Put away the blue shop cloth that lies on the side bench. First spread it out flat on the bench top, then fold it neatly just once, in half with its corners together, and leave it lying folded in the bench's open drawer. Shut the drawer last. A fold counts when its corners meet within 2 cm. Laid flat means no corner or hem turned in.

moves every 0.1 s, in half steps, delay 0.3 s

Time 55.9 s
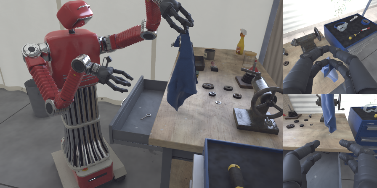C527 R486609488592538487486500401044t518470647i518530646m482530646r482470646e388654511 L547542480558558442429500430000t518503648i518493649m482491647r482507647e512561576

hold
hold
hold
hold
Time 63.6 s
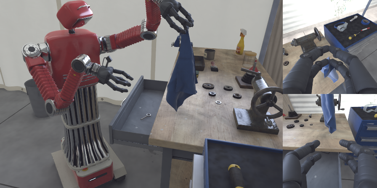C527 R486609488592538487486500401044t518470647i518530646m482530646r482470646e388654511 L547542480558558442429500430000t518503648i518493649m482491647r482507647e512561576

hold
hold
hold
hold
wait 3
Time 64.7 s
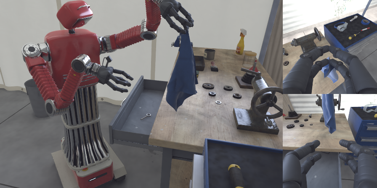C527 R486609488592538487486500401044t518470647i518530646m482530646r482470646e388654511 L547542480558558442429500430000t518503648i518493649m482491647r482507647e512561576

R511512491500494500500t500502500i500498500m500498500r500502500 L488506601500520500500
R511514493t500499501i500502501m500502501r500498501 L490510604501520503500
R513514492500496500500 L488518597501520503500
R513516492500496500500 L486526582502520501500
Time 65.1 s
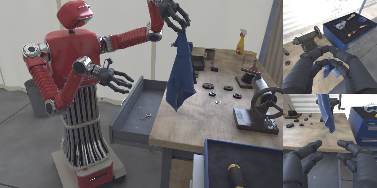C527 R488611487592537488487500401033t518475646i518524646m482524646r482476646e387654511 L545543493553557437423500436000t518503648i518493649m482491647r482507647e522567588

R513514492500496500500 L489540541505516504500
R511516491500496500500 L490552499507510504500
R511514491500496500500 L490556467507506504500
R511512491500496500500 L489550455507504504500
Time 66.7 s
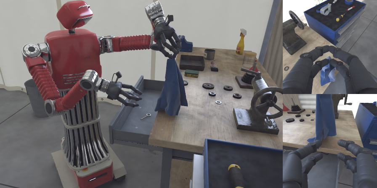C527 R498624480593538499499500400035t518474647i518526646m482526646r482474646e388653510 L536570483535564432411500455000t518503648i518493649m482491647r482507647e526581588

hold
hold
hold
hold
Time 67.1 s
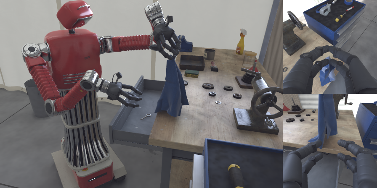C527 R498624480593538499499500400035t518474647i518526646m482526646r482474646e388653510 L536570482535564432411500455000t518503648i518493649m482491647r482507647e525581588

hold
hold
hold
hold
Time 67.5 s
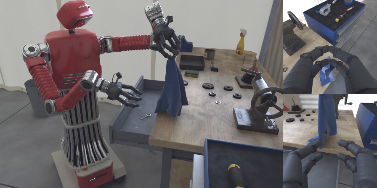C527 R498624480593538499499500400035t518474647i518526646m482526646r482474646e388653510 L536570482535564432411500455000t518503648i518493649m482491647r482507648e525581588

hold
hold
hold
hold
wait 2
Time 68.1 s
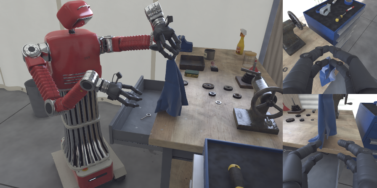C527 R498624480593538499499500400035t518474647i518526646m482526646r482474646e388653510 L536570482535564432411500455000t518503648i518493649m482491647r482507648e525581588

hold
hold
hold
hold
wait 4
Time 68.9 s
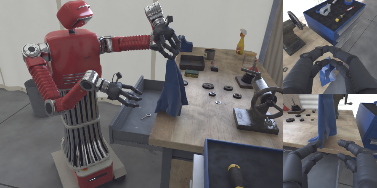C527 R498624480593538499499500400035t518474647i518526646m482526646r482474646e388653510 L536570482535564432411500455000t518503648i518493649m482491647r482507648e525581588

hold
hold
hold
hold
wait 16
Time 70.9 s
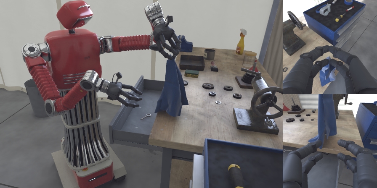C527 R498624480593538499499500400035t518474647i518526646m482526646r482474646e388653510 L536570482535564432411500455000t518503648i518493649m482491647r482507648e525581588

hold
hold
hold
hold
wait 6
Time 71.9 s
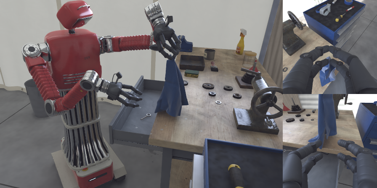C527 R498624480593538499499500400035t518474647i518526646m482526646r482474646e388653510 L536570482535564432411500455000t518503648i518493649m482491647r482507648e525581588

hold
hold
hold
hold
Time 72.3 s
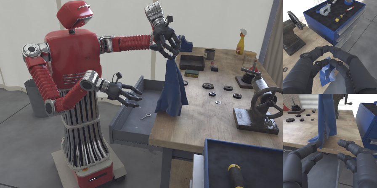C527 R498624480593538499499500400035t518474647i518526646m482526646r482474646e388653510 L536570482535564432411500455000t518503648i518493649m482491647r482507648e525581588

hold
hold
hold
hold
hold
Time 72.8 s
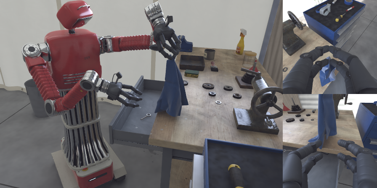C527 R498624480593538499499500400035t518474647i518526646m482526646r482474646e388653510 L536570482535564432411500455000t518503648i518493649m482491647r482507648e525581588

hold
hold
hold
hold
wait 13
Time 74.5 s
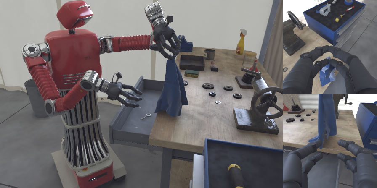C527 R498624480593538499499500400035t518474647i518526646m482526646r482474646e388653510 L536570482535564432411500455000t518503648i518493649m482491647r482507648e525581588

hold
hold
hold
hold
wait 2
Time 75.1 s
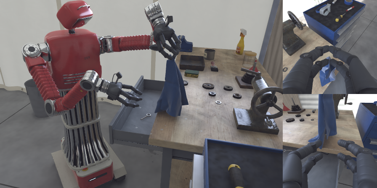C527 R498624480593538499499500400035t518474647i518526646m482526646r482474646e388653510 L536570482535564432411500455000t518503648i518493649m482491647r482507648e525581588

hold
hold
hold
hold
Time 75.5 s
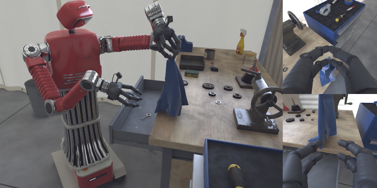C527 R498624480593538499499500400035t518474647i518526646m482526646r482474646e388653510 L536570482535564432411500455000t518503648i518493649m482491647r482507648e525581588

hold
hold
hold
hold
hold
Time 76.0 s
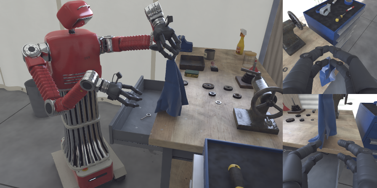C527 R498624480593538499499500400035t518474647i518526646m482526646r482474646e388653510 L536570482535564432411500455000t518503648i518493649m482491647r482507648e525581588

hold
hold
hold
hold
hold
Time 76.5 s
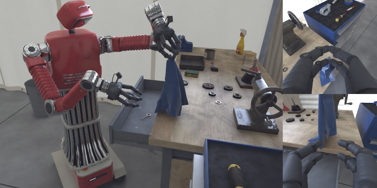C527 R498624480593538499499500400035t518474647i518526646m482526646r482474646e388653510 L536570482535564432411500455000t518503648i518493649m482491647r482507648e525581588

hold
hold
hold
hold
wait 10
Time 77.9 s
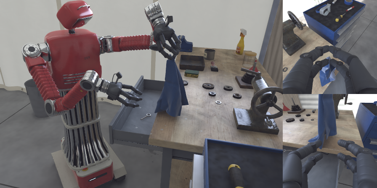C527 R498624480593538499499500400035t518474647i518526646m482526646r482474646e388653510 L536570482535564432411500455000t518503648i518493649m482491647r482507648e525581588

hold
hold
hold
hold
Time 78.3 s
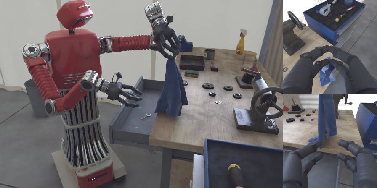C527 R498624480593538499499500400035t518474647i518526646m482526646r482474646e388653510 L536570482535564432411500455000t518503648i518493649m482491647r482507648e525581588

Rt500485500i500514501m500497500r500503500
Rt500473500i500517501
Rt500481501i500517501
Rt500490501i500516500
Rt500494502i500513500
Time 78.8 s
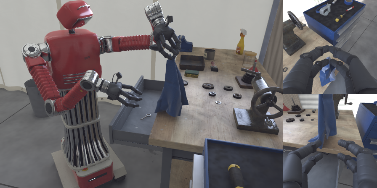C527 R498624480593538499499500400042t518471647i518529647m482526646r482475646e388653510 L536570482535564432411500455000t518503648i518493649m482491647r482507648e525581588

Rt500494501i500510500
Rt500493501i500508500
Rt500492500i500506500
Rt500492500i500506500
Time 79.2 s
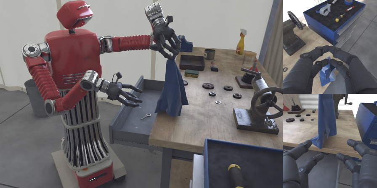C527 R498624480593538499499500400085t518449648i518550648m482523646r482477646e388653510 L536570482535564432411500455000t518503648i518493649m482491647r482507648e525581588

Rt500492499i500505500
Rt500492499i500505500
Rt500492499i500505500
Rt500493499i500505500
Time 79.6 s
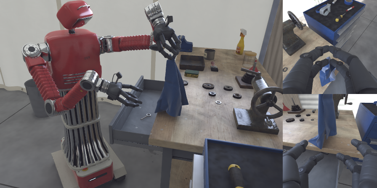C527 R498624480593538499499500400103t518439649i518559648m482523646r482477646e388653510 L536570482535564432411500455000t518503648i518493649m482491647r482507648e525581588

Rt500492498i500505500
Rt500493498i500505499
Ri500506499
Ri500506499
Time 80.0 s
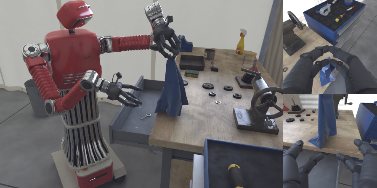C527 R498624480593538499499500400120t518429648i518565648m482523646r482477646e388653510 L536570482535564432411500455000t518503648i518493649m482491647r482507648e525581588

Ri500504499
Rt500501500
hold
hold
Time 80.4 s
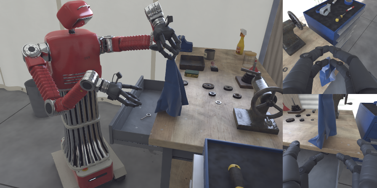C527 R498624480593538499499500400126t518422646i518574647m482523646r482477646e388653510 L536570482535564432411500455000t518503648i518493649m482491647r482507648e525581588

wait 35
R515504500499494497500
R530510497499488496500
R552520494500480494500
R566526492501474492500
R570526493501474492500
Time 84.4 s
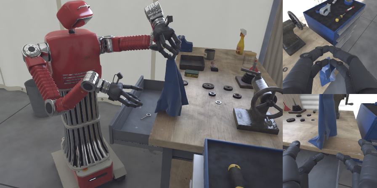C527 R501625480593537502502500400126t518423646i518574646m482523646r482477646e388653510 L536570482535564432411500455000t518503648i518493649m482491647r482507648e525581588

R560520496500480494500
R549510499501488496500
R542504501
R538500500
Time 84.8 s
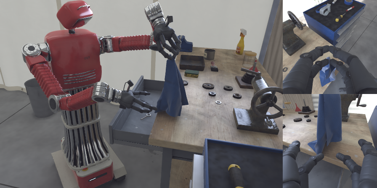C527 R514631479593532518519500402126t518423646i518574646m482523646r482477646e395646509 L536570482535564432411500455000t518503648i518493649m482491647r482507648e525581588

R535500501
R529498509
R522496517
R519496521
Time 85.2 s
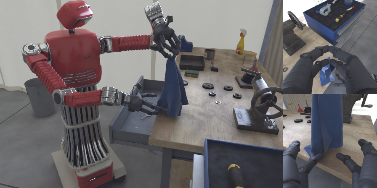C527 R523632478593531522523500403126t518423646i518574646m482523646r482477646e402637509 L536570482535564432411500455000t518503648i518493649m482491647r482507648e525581588

R520496517e506486500
R523498507e508474494
R523496499e514466496
R522496497
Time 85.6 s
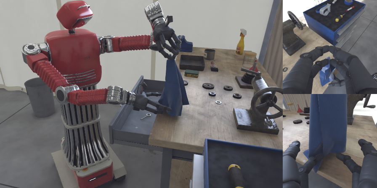C527 R528632482593531522523500403126t518423646i518574646m482523646r482477646e405634511 L536570482535564432411500455000t518503648i518493649m482491647r482507648e525581588

R522496497
R513496498
hold
hold
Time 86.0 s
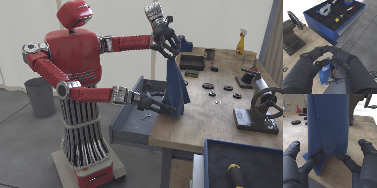C527 R533632481593531522523500403126t518423646i518574646m482523646r482477646e408627510 L536570482535564432411500455000t518503648i518493649m482491647r482507648e525581588

hold
hold
hold
hold
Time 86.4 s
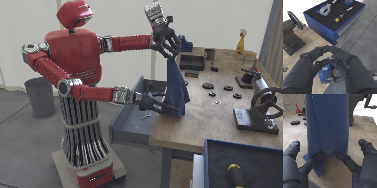C527 R535632481593531521522500403126t518423646i518574646m482523646r482477646e410624510 L536570482535564432411500455000t518503648i518493649m482491647r482507648e525581588

hold
hold
hold
hold
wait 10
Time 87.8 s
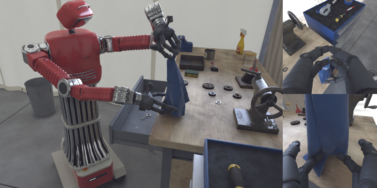C527 R535632481593531521522500403126t518423646i518574646m482523646r482477646e410624510 L536570482535564432411500455000t518503648i518493649m482491647r482507648e525581588

hold
hold
hold
hold
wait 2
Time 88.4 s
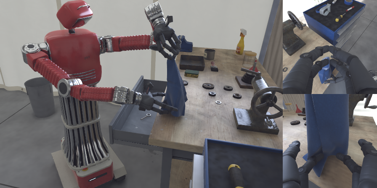C527 R535632481593531521522500403126t518423646i518574646m482523646r482477646e410624510 L536570482535564432411500455000t518503648i518493649m482491647r482507648e525581588

hold
hold
hold
hold
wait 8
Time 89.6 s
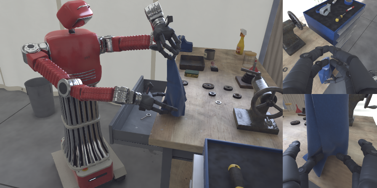C527 R535632481593531521522500403126t518423646i518574646m482523646r482477646e410624510 L536570482535564432411500455000t518503648i518493649m482491647r482507648e525581588

hold
hold
hold
hold
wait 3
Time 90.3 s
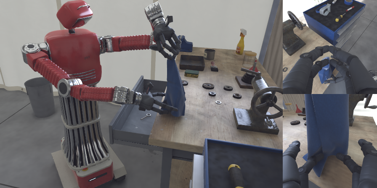C527 R535632481593531521522500403126t518423646i518574646m482523646r482477646e410624510 L536570482535564432411500455000t518503648i518493649m482491647r482507648e525581588

hold
hold
hold
hold
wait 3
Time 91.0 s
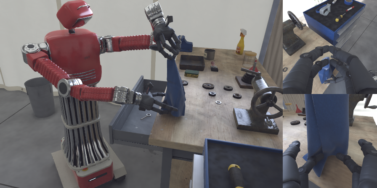C527 R535632481593531521522500403126t518423646i518574646m482523646r482477646e410624510 L536570482535564432411500455000t518503648i518493649m482491647r482507648e525581588

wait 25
Lm500524488
hold
hold
hold
hold
hold
hold
hold
hold
hold
hold
hold
hold
hold
hold
hold
hold
R499506502
R501516504
R501524504
R501524504498500499500
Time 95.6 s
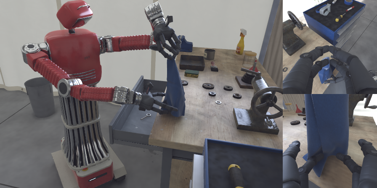C527 R535632481593531521522500403126t518423646i518574646m482523646r482477646e410624510 L536570482535564432411500455000t518503648i518493649m482491647r482507648e525581588

R501524504
R501520503
R501510503500502500500
hold
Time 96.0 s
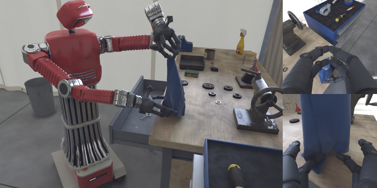C527 R535637481593531521522500403126t518423646i518574646m482523646r482477646e410625511 L536570482535564432411500455000t518503648i518493649m482491647r482507648e525581588

hold
hold
hold
hold
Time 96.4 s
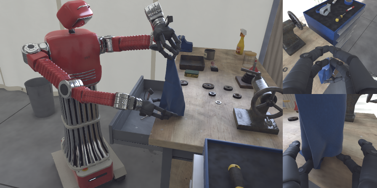C527 R535640482593531520522500402126t518423646i518574646m482523646r482477646e410626512 L536570482535564432411500455000t518503648i518493649m482491647r482507648e525581588

hold
hold
hold
hold
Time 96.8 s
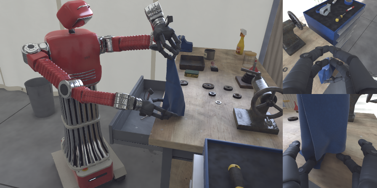C527 R535640482593531520522500402126t518423646i518574646m482523646r482477646e410626512 L536570482535564432411500455000t518503648i518493649m482491647r482507648e525581588

hold
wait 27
R495496503499504502500
R490496505499510502500
R487494508500516500500
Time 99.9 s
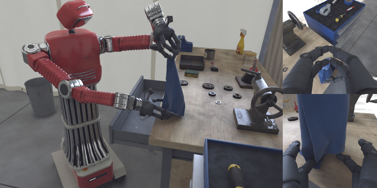C527 R535640482593531520522500402126t518423646i518574646m482523646r482477646e410626512 L536570482535564432411500455000t518503648i518493649m482491647r482507648e525581588

R486490510501518498500e469552498
R489484509501514498500e473530491
R491480508500508500500e483510488
R496472505e495496490
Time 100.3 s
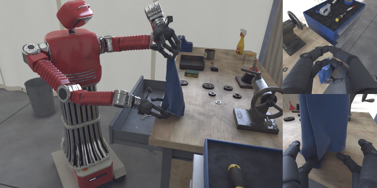C527 R534640482594532513513500401126t518423646i518574646m482523646r482477646e407633513 L536570482535564432411500455000t518503648i518493649m482491647r482507648e525581588

R499470502
R500468500
R499470502 L499496502
hold
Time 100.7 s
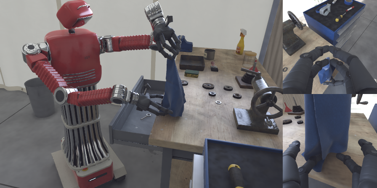C527 R532636483595532508508500400126t518423646i518574646m482523646r482477646e403637511 L536570482535564432411500455000t518503648i518493649m482491647r482507648e525581588

R499492502
hold
R497496501
hold
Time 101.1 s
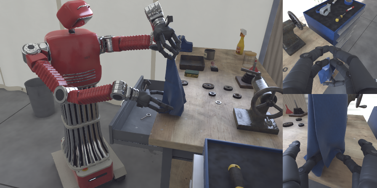C527 R532632483595532508508500400126t518423646i518574646m482523646r482477646e404635510 L536570482535564432411500455000t518503648i518493649m482491647r482507648e525581588

hold
hold
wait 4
R499496502
hold
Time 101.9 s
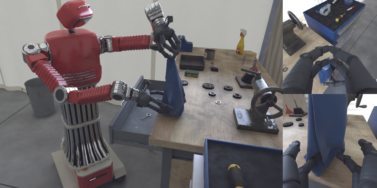C527 R532632483595532508508500400126t518423646i518574646m482523646r482477646e404635510 L536570482535564432411500455000t518503648i518493649m482491647r482507648e525581588

hold
hold
Lr500475486
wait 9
R497498501500504500500
R497498503500508500500
R496498505499516502500
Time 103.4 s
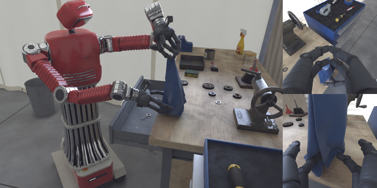C527 R532632483595532508508500400126t518423646i518574646m482523646r482477646e404635510 L536570482535564432411500455000t518503648i518493649m482491647r482507648e525581588

R494496504501520503500
R494496504501522503500
R494496504499522502500
R496498505499520502500e499514510
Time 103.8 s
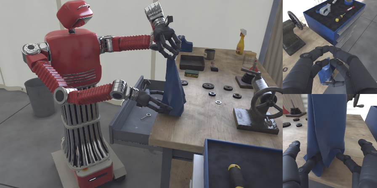C527 R532632483595532502502500400126t518423646i518574646m482523646r482477646e403637511 L536570482535564432411500455000t518503648i518493649m482491647r482507648e525581588

R497496503500514500500
hold
hold
hold
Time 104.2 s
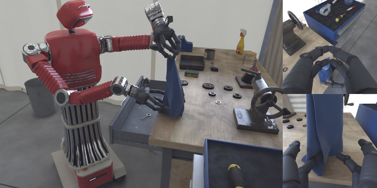C527 R531632483593534488487500401126t518423646i518574646m482523646r482477646e403641513 L536570482535564432411500455000t518503648i518493649m482491647r482507648e525581588

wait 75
R499498502
R506498502499500502500
R510498501
R510496501
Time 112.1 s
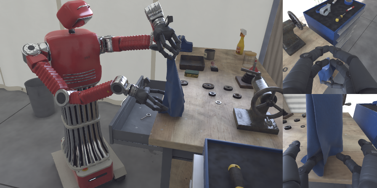C527 R531632483593534485484500401126t518423646i518574646m482523646r482477646e403641514 L536570482535564432411500455000t518503648i518493649m482491647r482507648e525581588

hold
hold
hold
hold
